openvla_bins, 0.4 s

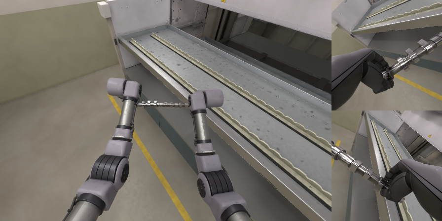R 178 -32 754, 1 54 84, 0 -84 54, 19, tips 15 30 124, 22 62 125, 5 67 125, -12 63 121, -31 63 109. L -182 -30 752, 0 71 70, -1 70 -71, 29, tips 15 -26 124, 22 -69 125, 5 -70 125, -12 -66 122, -32 -66 109. Base. Head 0 51. Camera 700, 0 -63 -78

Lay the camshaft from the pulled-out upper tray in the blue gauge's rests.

128 128 128 128 128 128 11 128 128 128 128 128 128 128 128 128 128 128 128 128 128 128 128 128 128 128 128 128 36 128 128 128 128 128 128 128 128 128 128 128 128 127 127 128 91 167 177 128 128
